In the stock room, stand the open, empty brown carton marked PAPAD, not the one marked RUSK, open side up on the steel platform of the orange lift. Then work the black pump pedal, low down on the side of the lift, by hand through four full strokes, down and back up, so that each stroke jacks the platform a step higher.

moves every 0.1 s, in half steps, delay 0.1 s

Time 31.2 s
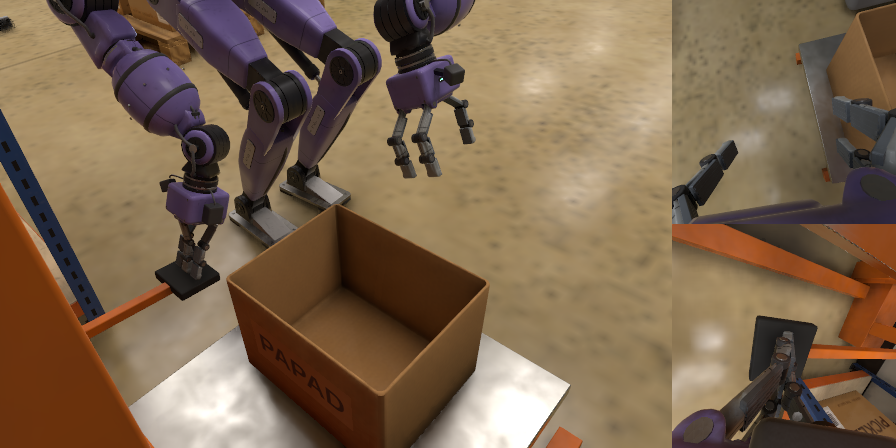C539 R417666439471591470438458434000e382554493 L542621443531591471431500427128e564560534

R497446498
R498492499
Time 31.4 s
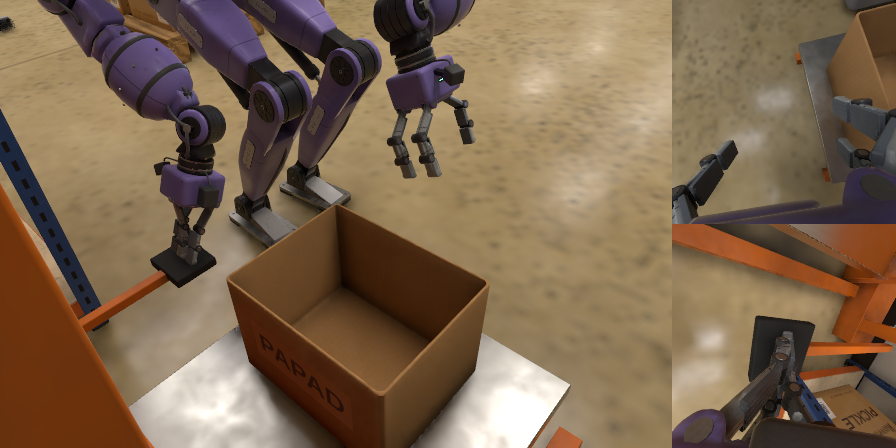C539 R417660439471591470438458434000e379551494 L542621443531591471431500427128e564561535

R500538500
R501576498
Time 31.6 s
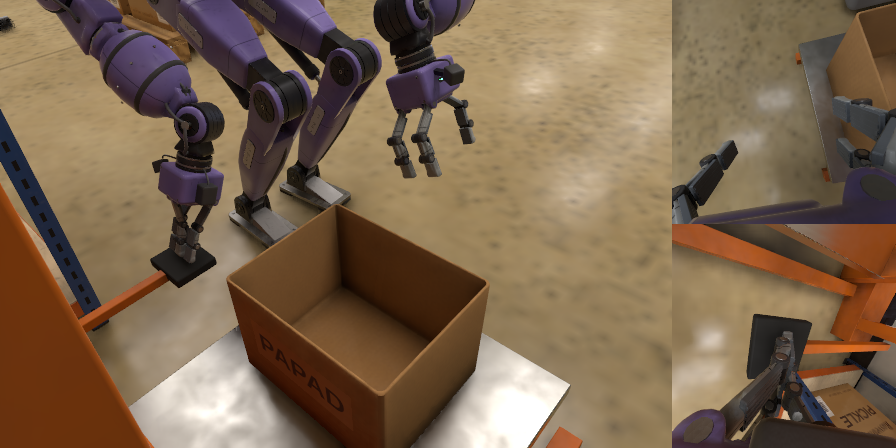C539 R417662439471591470438458434000e380551494 L542621443531591471431500427128e564561535

R498602496
R494620491
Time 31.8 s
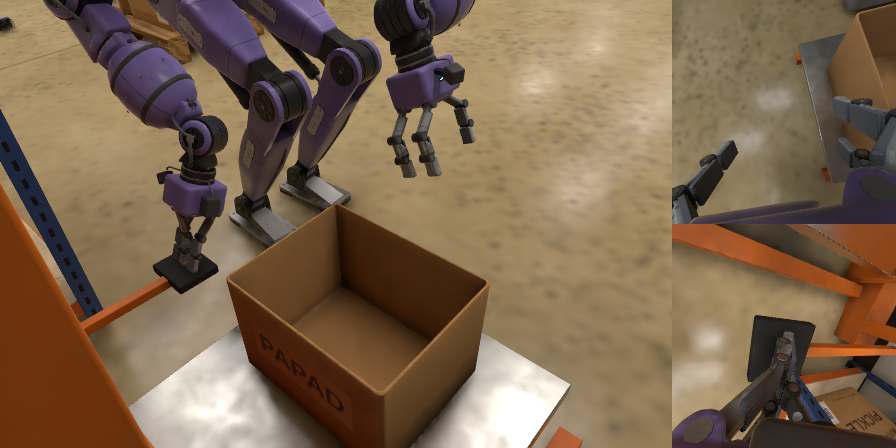C539 R416673439471590469438457434000e386557492 L542620443531591471431500427128e564561535

R488620486
R485608482
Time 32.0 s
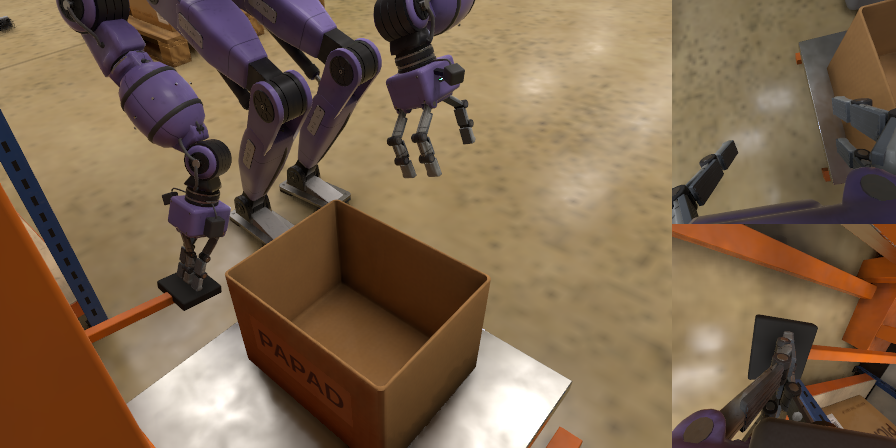C539 R415685438470590469438457434000e393563490 L542621443531591471431500427128e564561535

R484596481
R485578482
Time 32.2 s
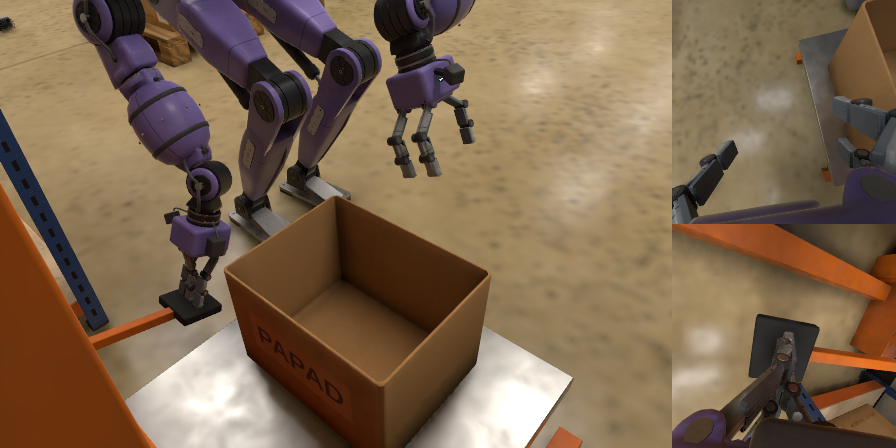C539 R414692436470590469438457434000e397565488 L542621443531591471431500427128e564561535

R486562485
R491546488
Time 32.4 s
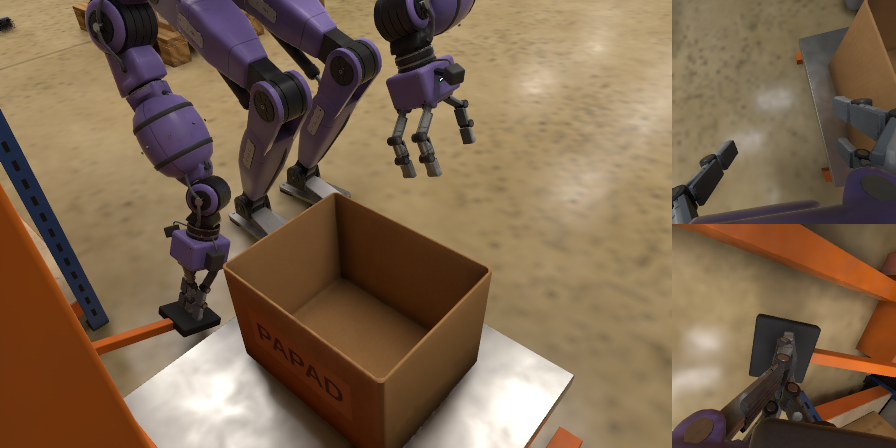C539 R412699434470590469438457434000e404569483 L542621443531591471431500427128e564561535

R495530492
R502506501
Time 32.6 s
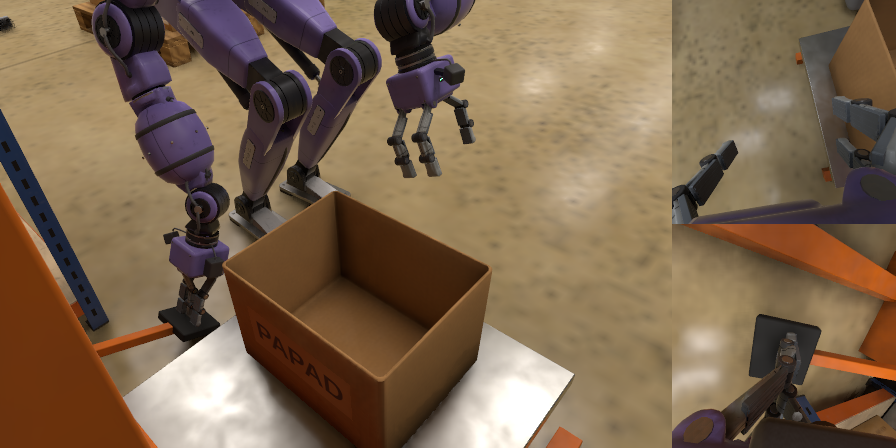C539 R412701434471590469438457434000e406570482 L542621443531591471431500427128e564561535

R508480510
R514444515e448474524
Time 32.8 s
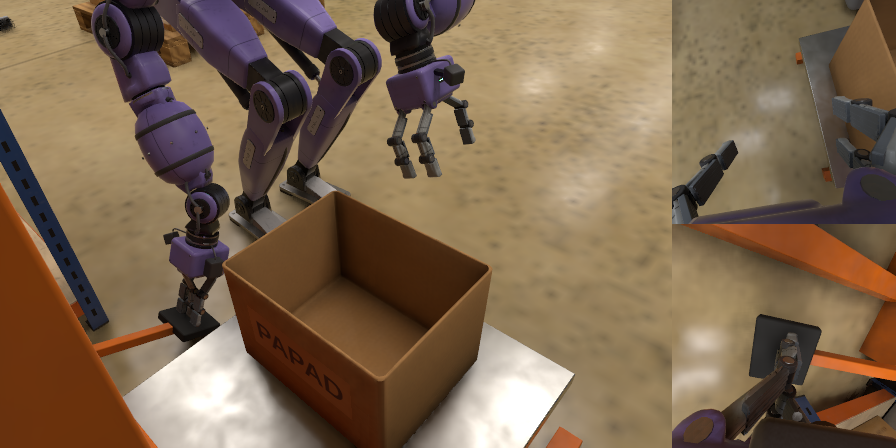C539 R413699435471591470438458434000e404569484 L542621443531591471431500427128e565561535

R516418517e432462531
R512404514e431456533
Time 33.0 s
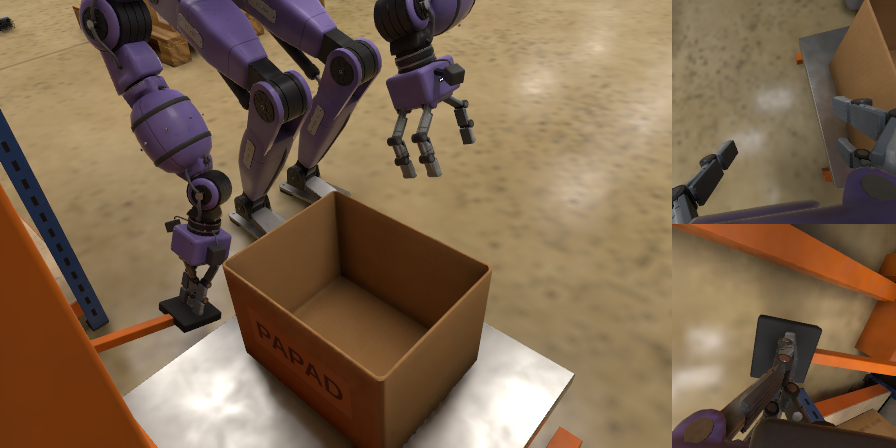C539 R415689437471591470438458434000e396564487 L542621443531591471431500427128e565561534

R510398511e435454531
R506394506e439452524
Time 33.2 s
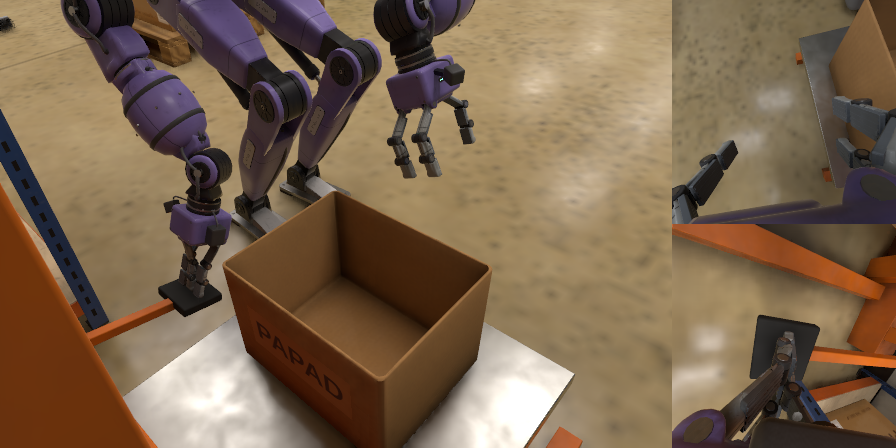C539 R417678439471591470438458434000e389559491 L542621443531591471431500427128e565561534

R502398501e446454519
R498418499e459462513
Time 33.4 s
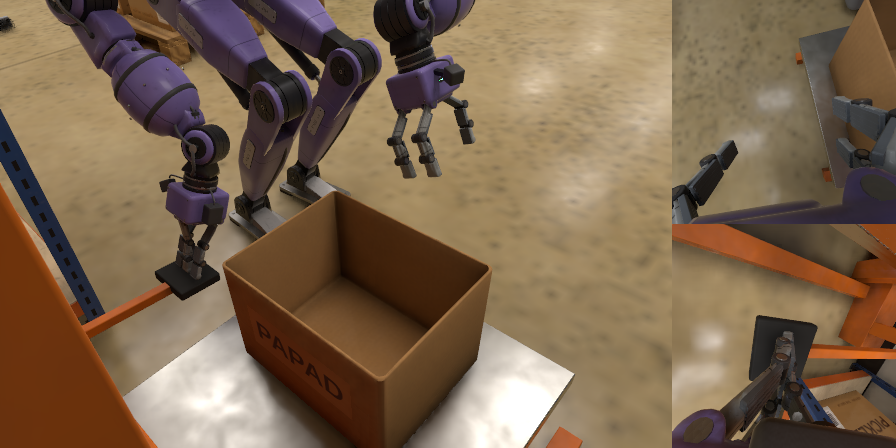C539 R417666439471591470438458434000e382554493 L542621443531591471431500427128e565561534

R498442499e473472507
R498468499
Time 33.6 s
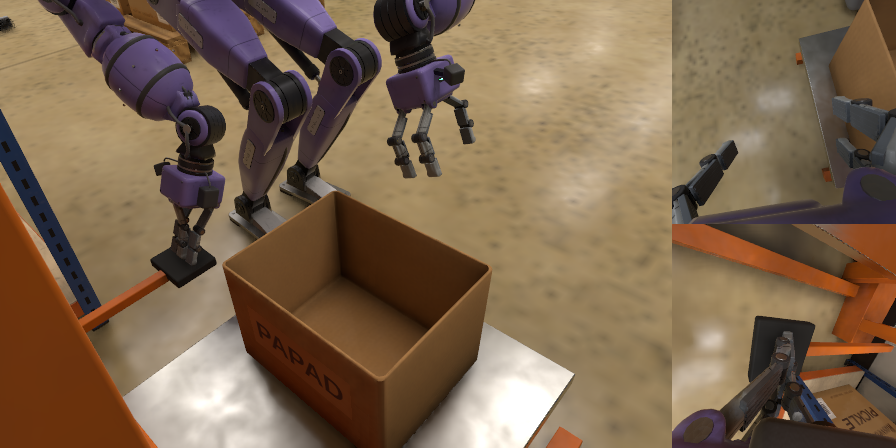C539 R417660439471591470438458434000e379551494 L542621443531591471431500427128e564560535

hold
hold
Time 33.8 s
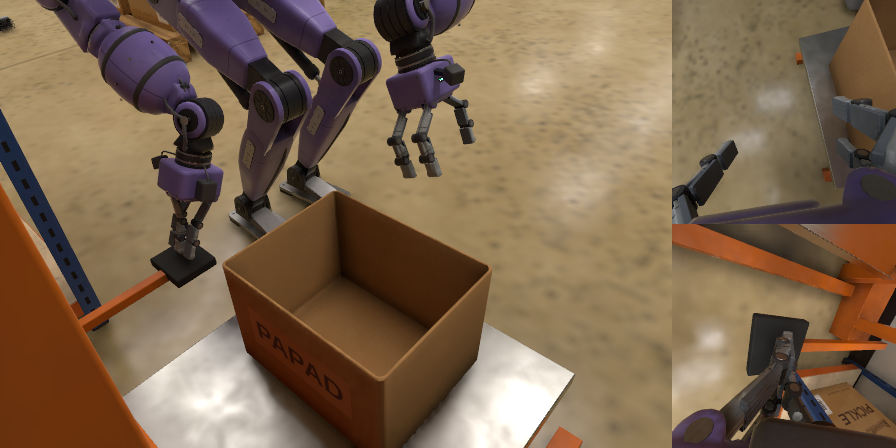C539 R417658439471591470438458434000e379550494 L542621443531591471431500427128e564560535

hold
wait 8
R500522500
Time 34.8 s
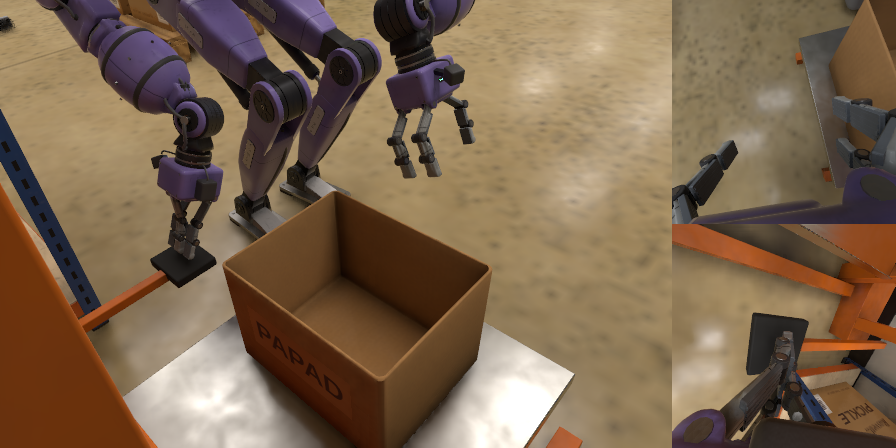C539 R417658439471591469438458434000e379550494 L542621443531591471431500427128e564560535

R500550500
R501580498
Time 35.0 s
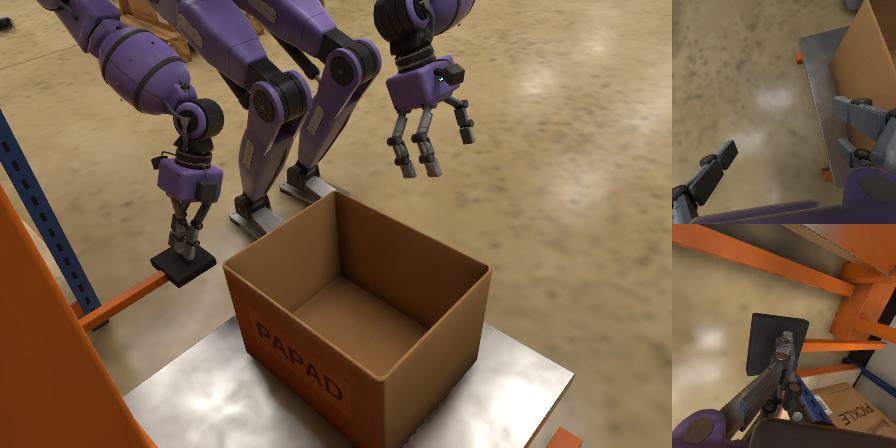C539 R417660439471591469438458434000e380551494 L542621443531591471431500427128e564560535

R498602496
R494620491
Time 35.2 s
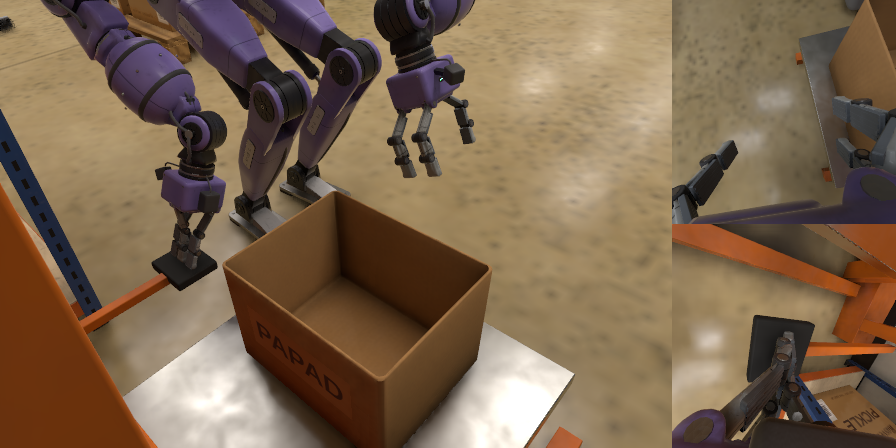C539 R416670439470590469438457434000e386557492 L542620443531591471431500427128e564560535

R489620487
R485608482
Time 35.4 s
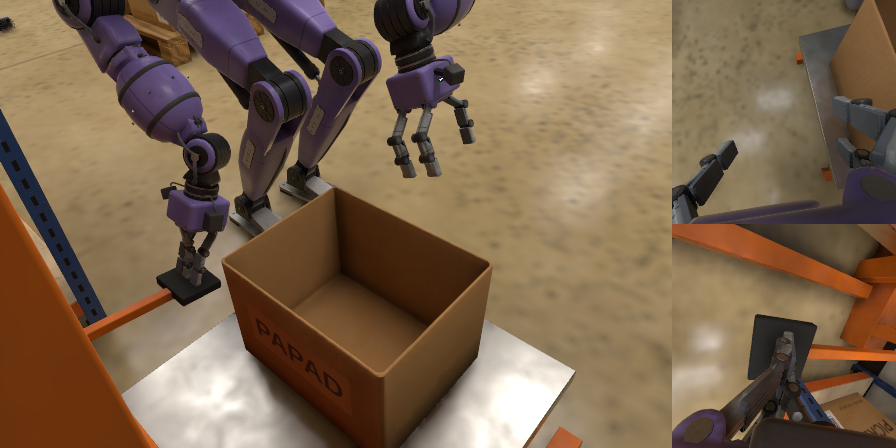C539 R416682438470590469438457434000e393562490 L542621443531591471431500427128e564560535

R485594482
R485578482
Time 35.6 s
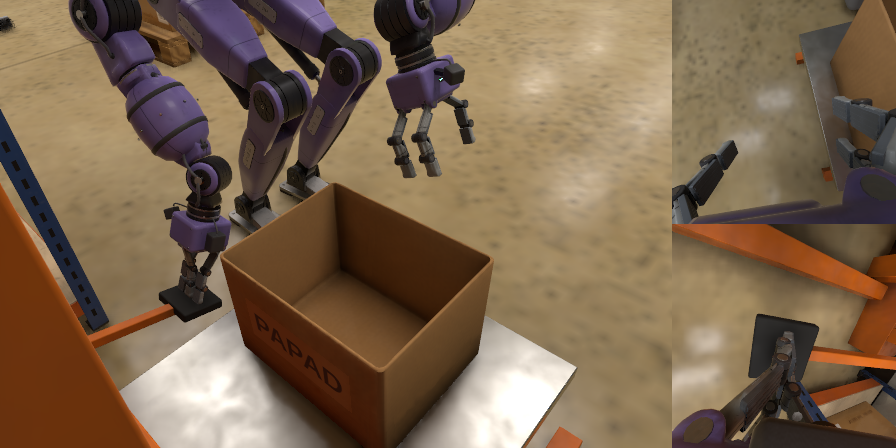C539 R414692436470590469438457434000e400566486 L542621443531591471431500427128e564560535

R488562486
R493546489
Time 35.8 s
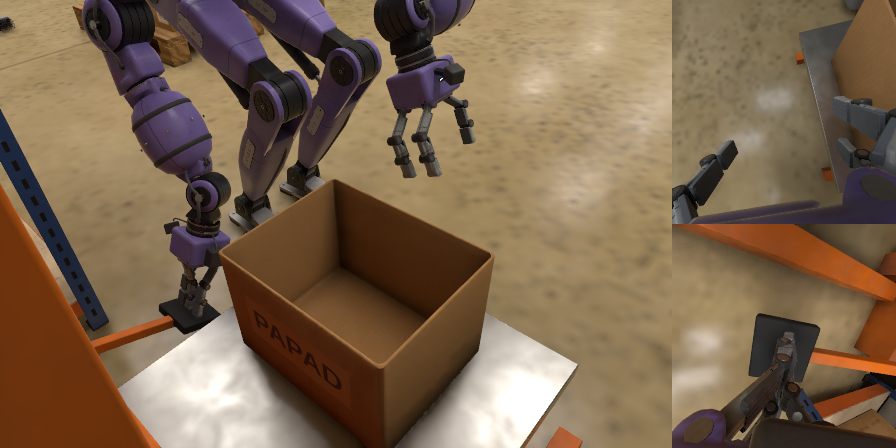C539 R412698435470590469438457434000e404569483 L542621443531591471431500427128e564560535

R497532493
R503506502
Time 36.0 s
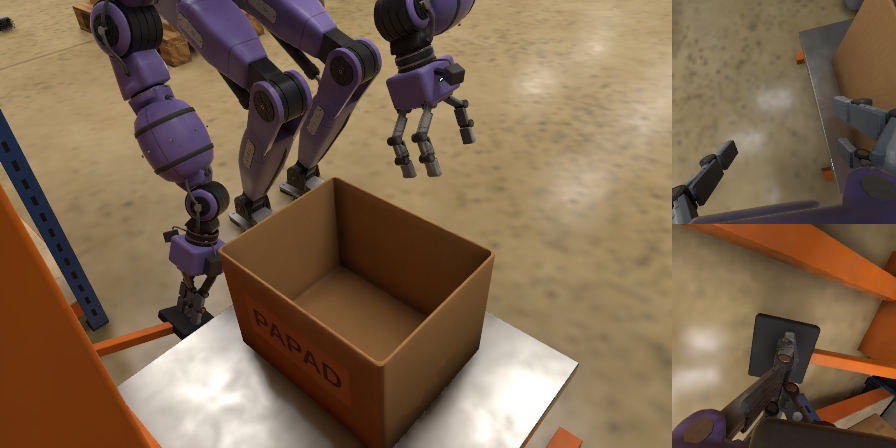C539 R412701434470590469438457434000e406570482 L542621443531591471431500427128e564560535

R511480509
R515446514e448476524
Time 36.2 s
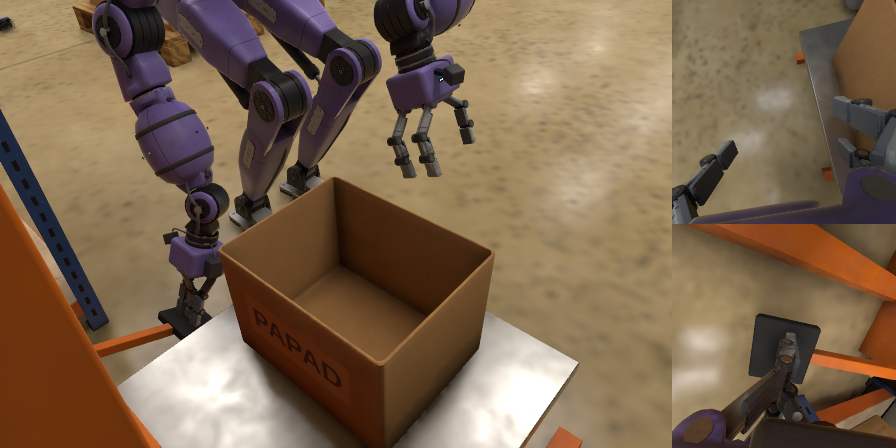C539 R412699434470590469438457434000e403568484 L542621443531591471431500427128e564560535

R519422519e433464530
R515408514
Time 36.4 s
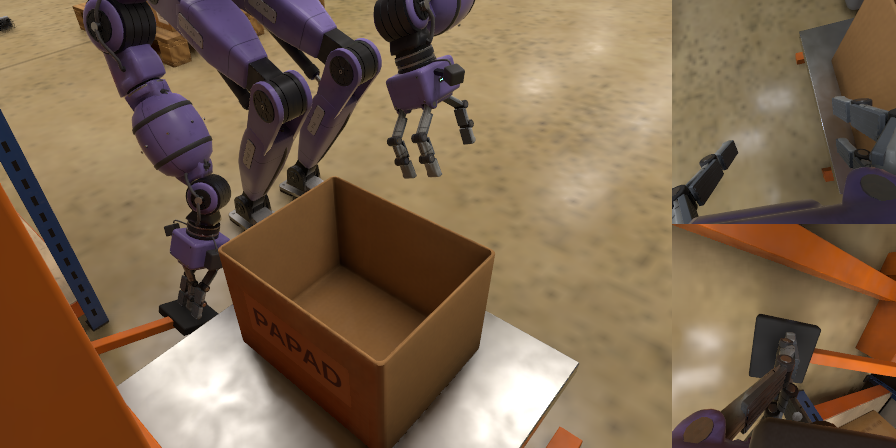C539 R414692437471591470438458434000e396564488 L542621443531591471431500427128e565561534

R512400512
R506394506
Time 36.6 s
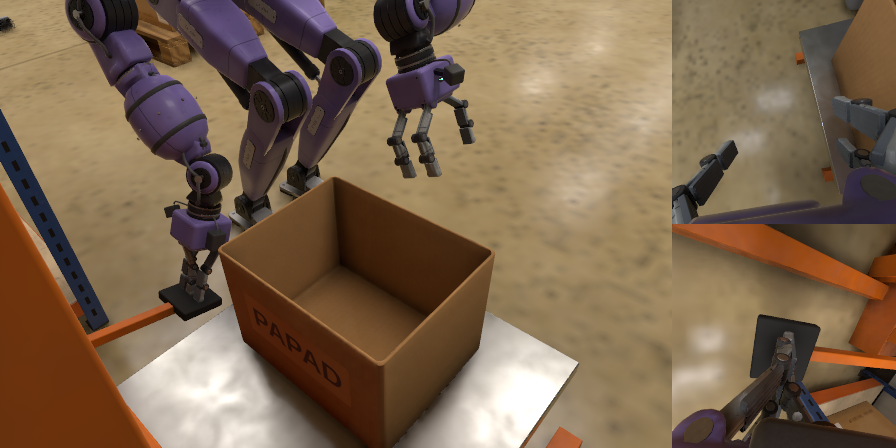C539 R416681439471591470438458434000e389559491 L542621443531591471431500427128e565561534

R502396501
R499418497
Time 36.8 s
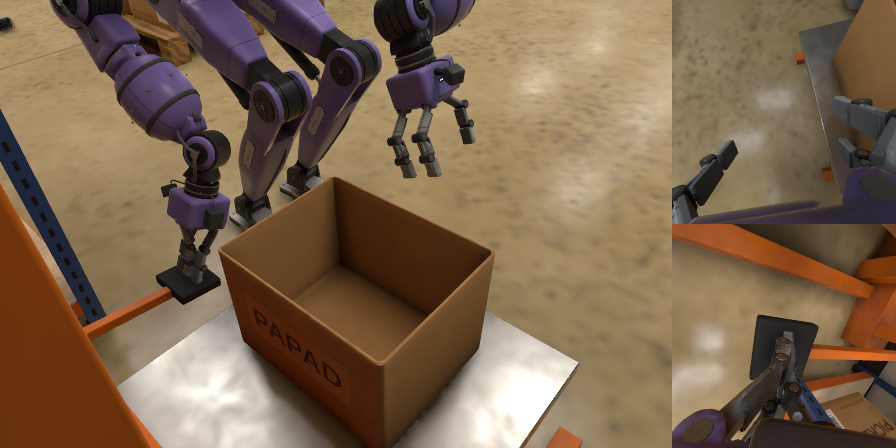C539 R417669439471591470438458434000e382554494 L542621443531591471431500427128e565561534

R499446497
R499494497
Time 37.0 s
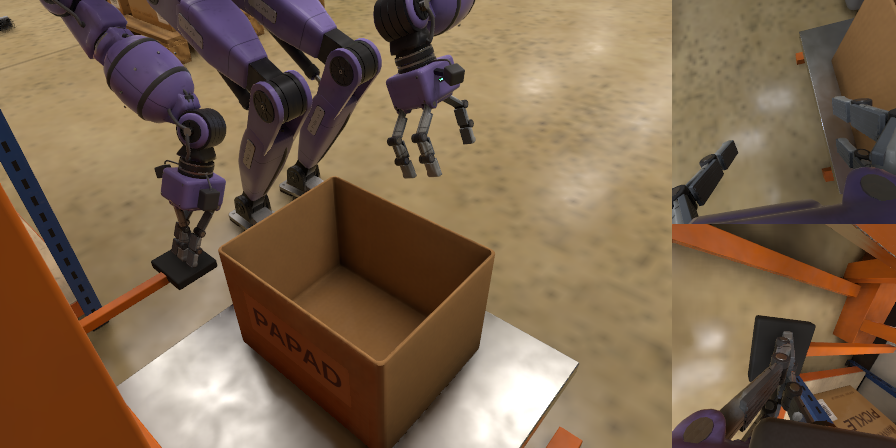C539 R417661439471591470438458434000e380551495 L542621443531591471431500427128e565561534

R498538499
R498576499e534532486
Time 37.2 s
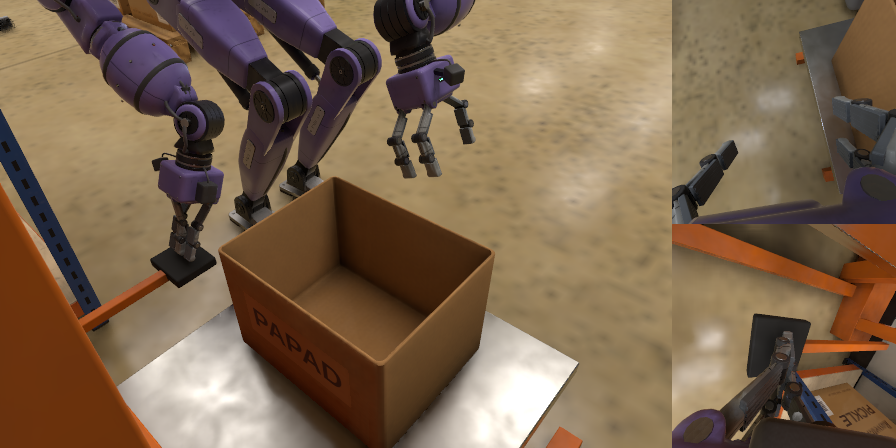C539 R417662439471591470438458434000e381553494 L542621443531591471431500427128e565561534

R497604498e548544478
R494622491e563552473
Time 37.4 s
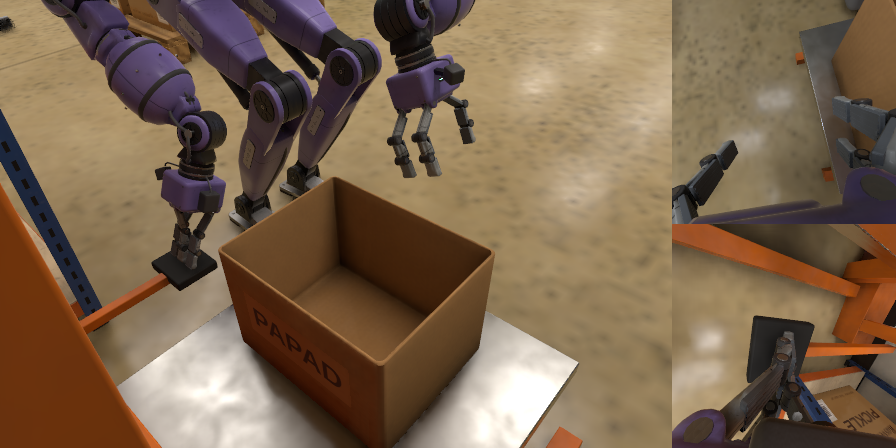C539 R417670439471590469438457434000e386557492 L542620443531591471431500427128e565561535

R488620488e569552467
R486608485e568546462
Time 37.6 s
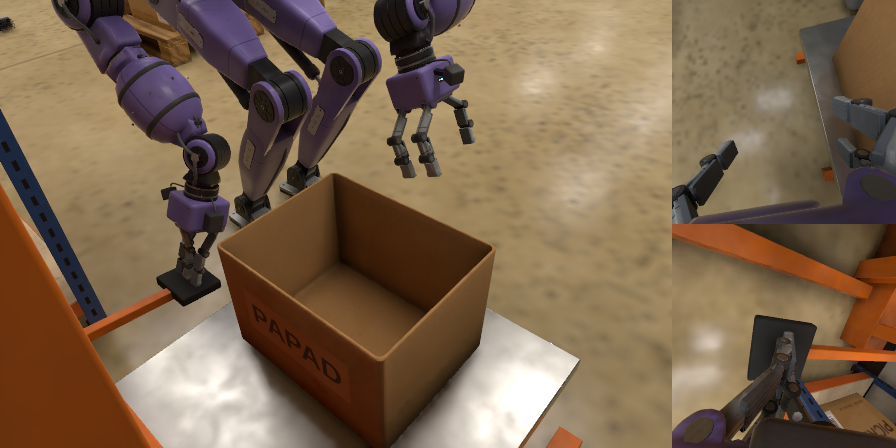C539 R416682438470590469438457434000e393563489 L542621443531591471431500427128e565561535

R484594483e566540461
R486576485
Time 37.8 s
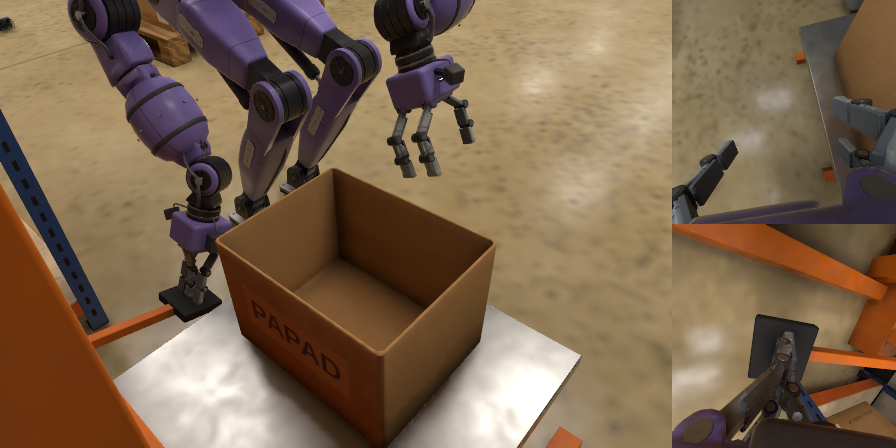C539 R414692436470590469438457434000e399567486 L542621443531591471431500427127e565561535

R488562486
R492548490
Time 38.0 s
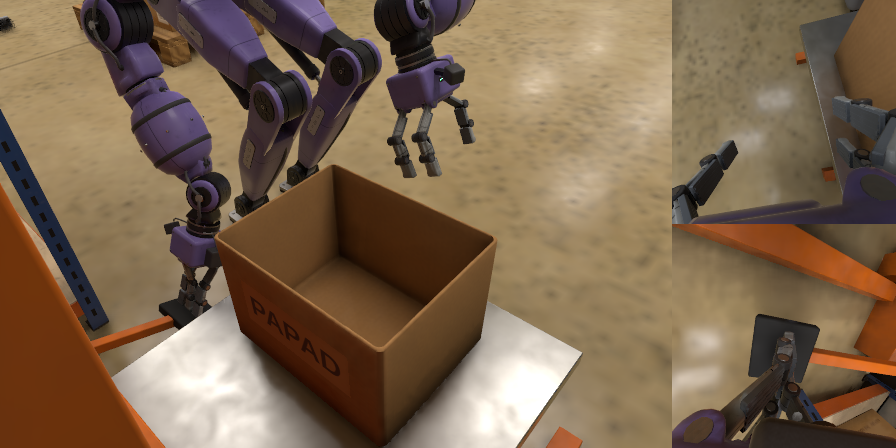C539 R412698435470590469438457434000e404569483 L542620443531591471431500427128e565561535

R496532495
R503506502
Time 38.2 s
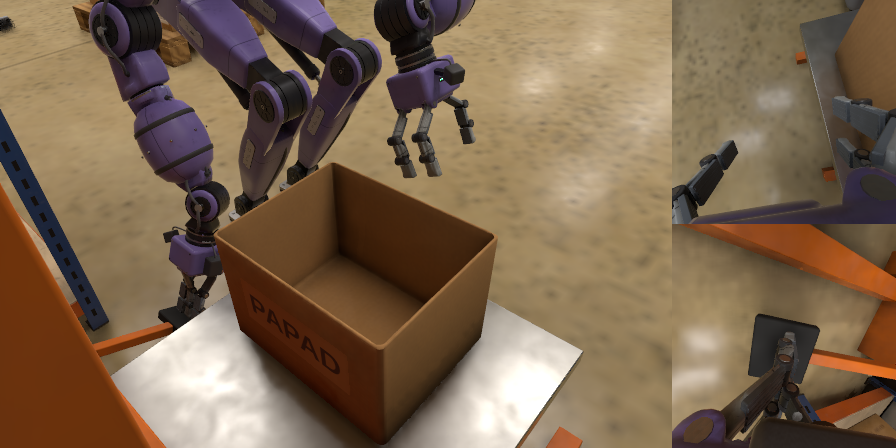C539 R412701434470590469438457434000e406570482 L542621443531591471431500427128e565561535

R510480511501500498500
R514448515
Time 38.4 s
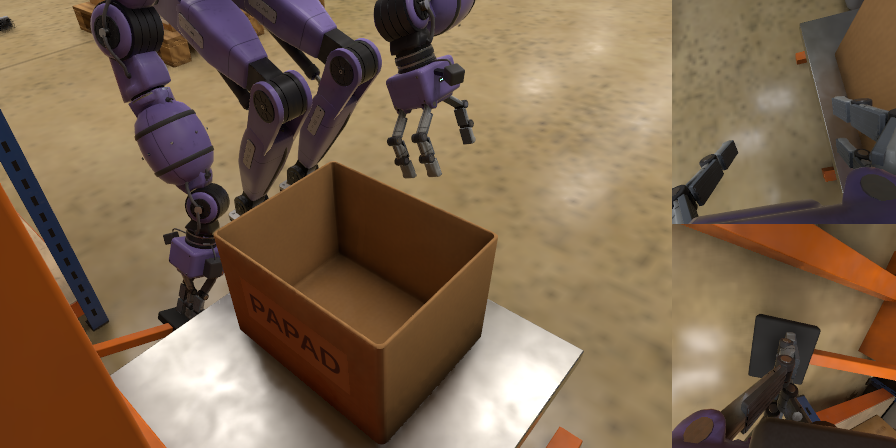C539 R412699434470590469438457434000e403569484 L542621443531591471431500427128e565561535

R517420518
R514406515
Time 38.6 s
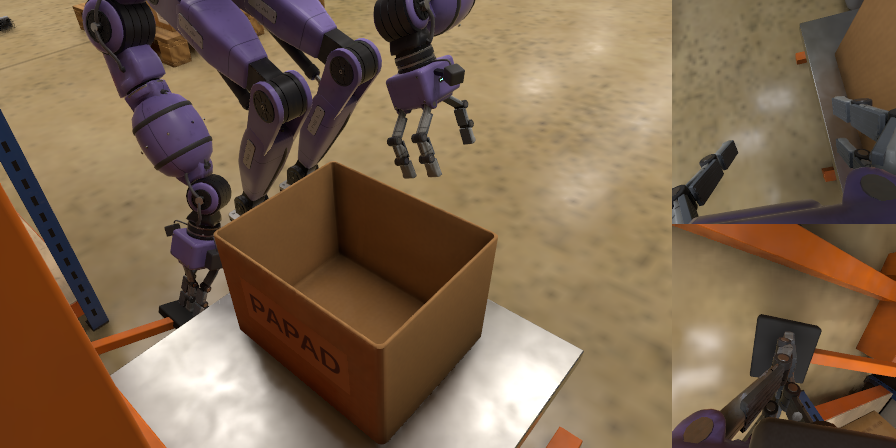C539 R414692437471591470438458434000e396565488 L542621443531591471431500427128e565561534

R510400511
R506396506e438452521
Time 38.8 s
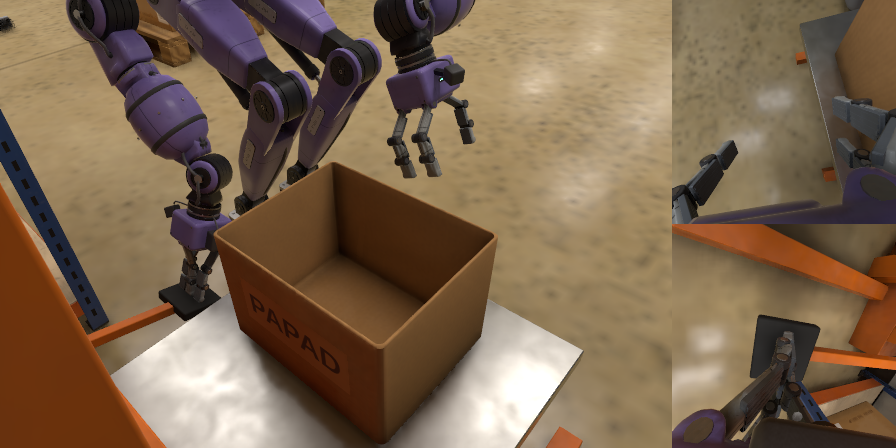C539 R416681438471591470438458434000e389560492 L542621443531591471431500427128e565561534

R503394502e442450514
R508392507e452454518
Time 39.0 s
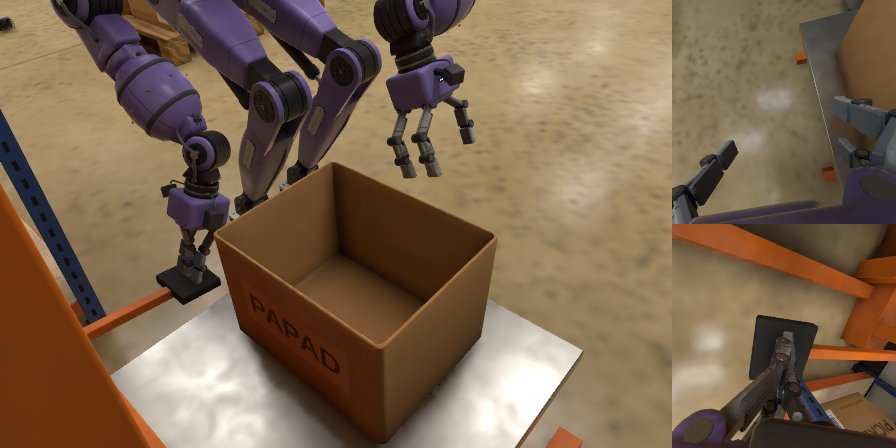C539 R417672439471591470438458434000e385557493 L542621443531591471431500427128e565561534

R514392515500500500540e459458522
R516392519499500502540e465460523
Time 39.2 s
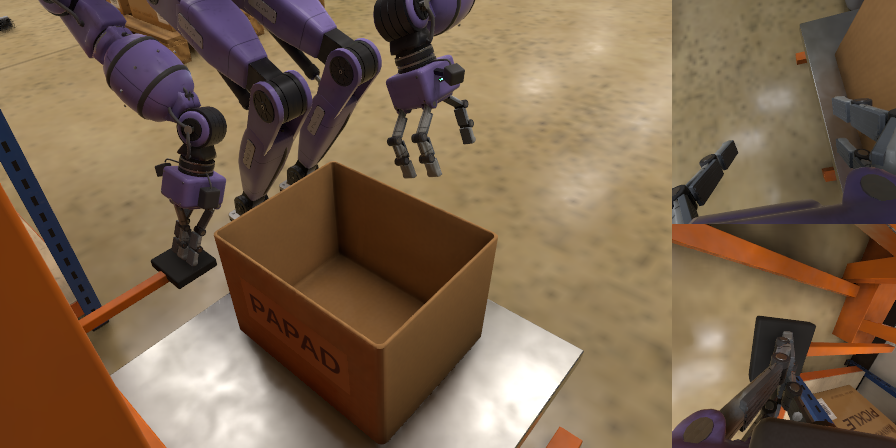C539 R418657440471591470438458434000e378549496 L542621443531591471431500427128e565561534

R517394518499500502540e470464522 L500500500
R516406517500500500540e476470516
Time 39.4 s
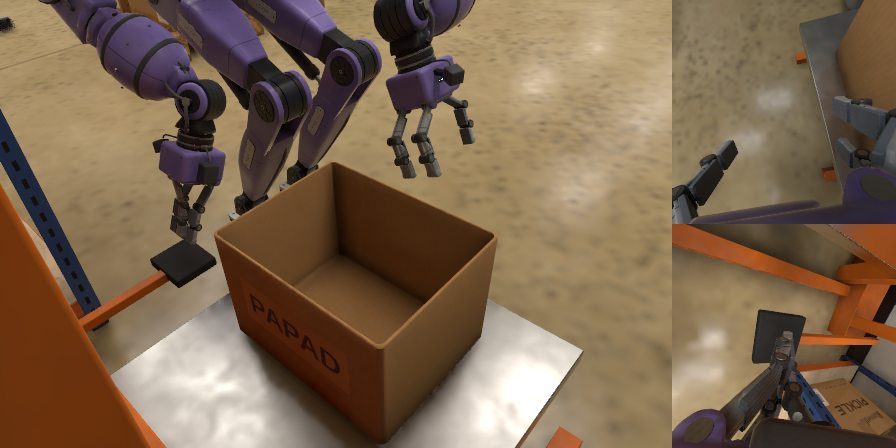C539 R420645443471591469438458434000e374545498 L542620443531591471431500427128e564561534

R512424514500500500540e481476512
R506454506499500502540
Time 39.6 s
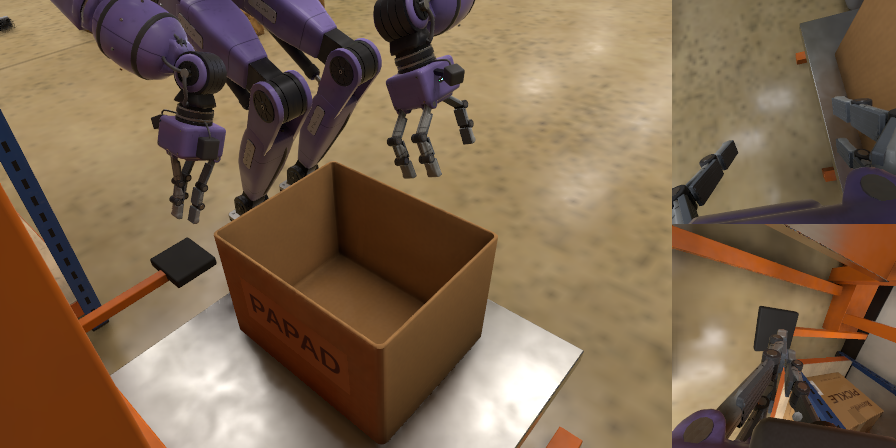C539 R422636444471591470438458434024e372542499 L542621443531591471431500427128e565561535

R502484501499500502540
R500498500500500500540
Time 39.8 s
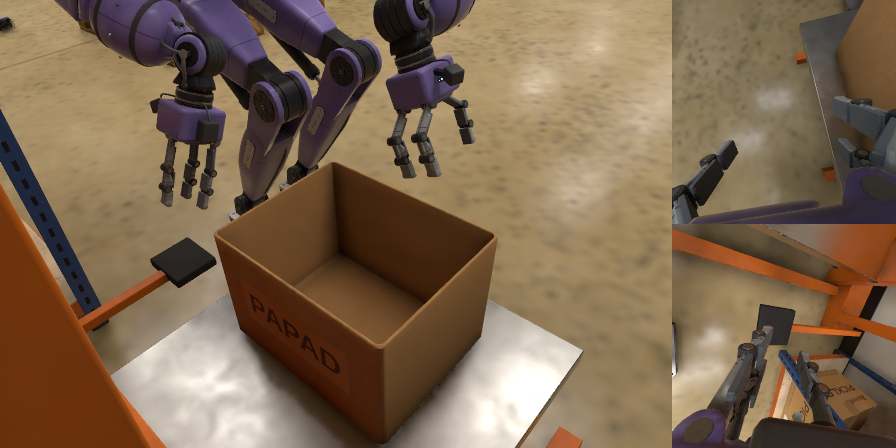C539 R422632445471591469438458434057e372542500 L542621443531591471431500427128e565561535

R500498500500500500540
R500498500500500500540
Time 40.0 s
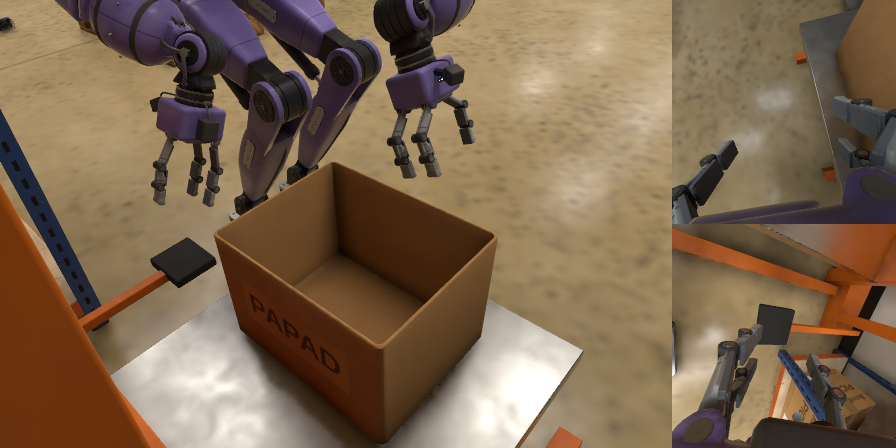C539 R422632445471591469438458434092e372542500 L542621443531591471431500427128e565561535

R500500500500500500527
hold
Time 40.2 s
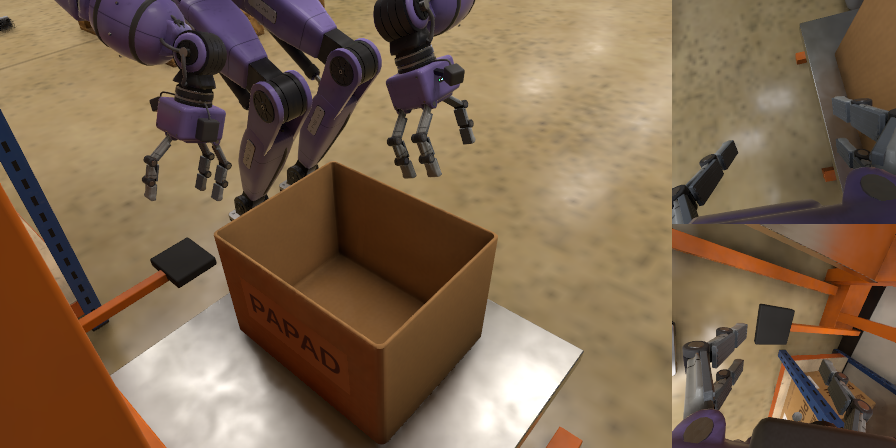C539 R422632445471591469438458434124e372542500 L542621443531591471431500427128e565561535

hold
hold
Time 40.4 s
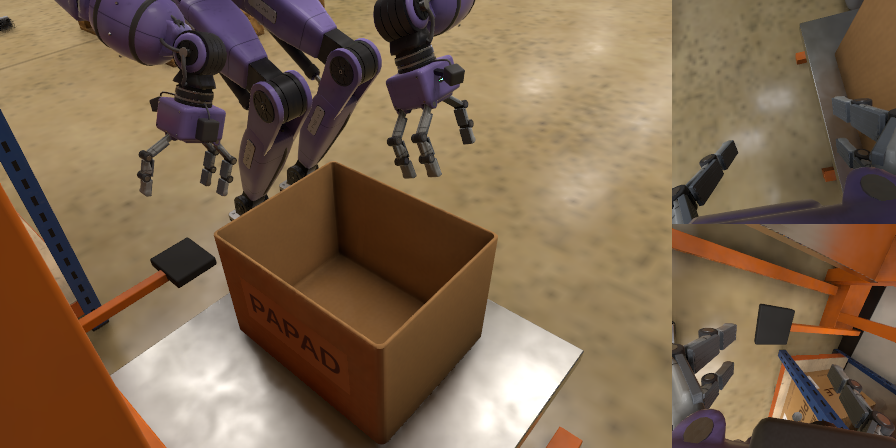C539 R422632445471591469438458434128e372542500 L542621443531591471431500427128e565561535

hold
hold
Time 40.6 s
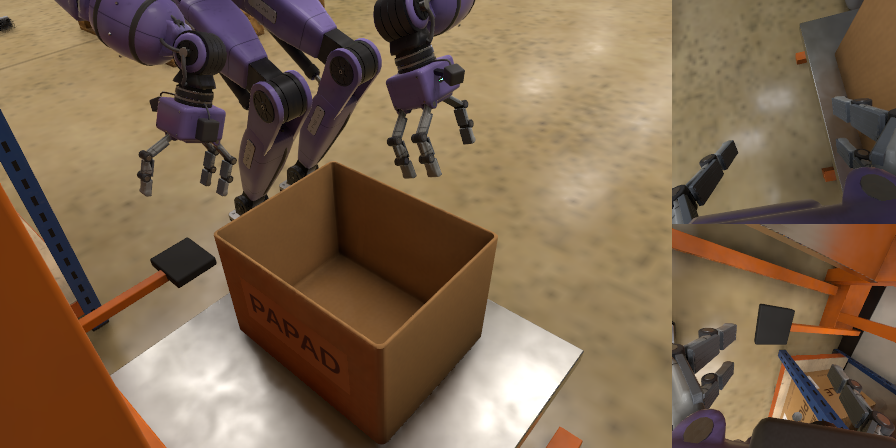C539 R422632445471591469438458434128e372542500 L542621443531591471431500427128e565561535

hold
hold
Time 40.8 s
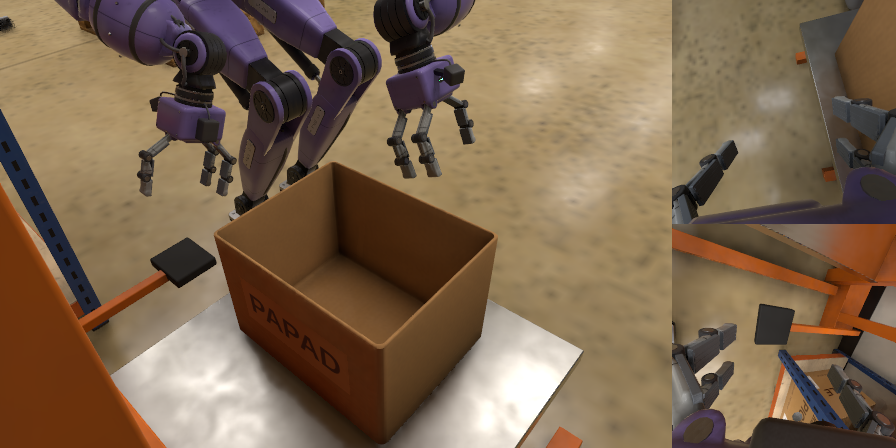C539 R422632445471591469438458434128e372542500 L542621443531591471431500427128e565561535

hold
hold
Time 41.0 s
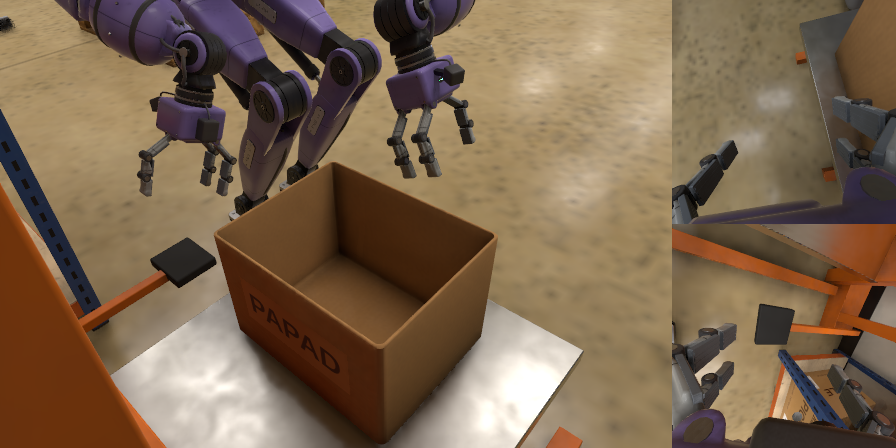C539 R422632445471591469438458434128e372542500 L542621443531591471431500427128e565561535

done
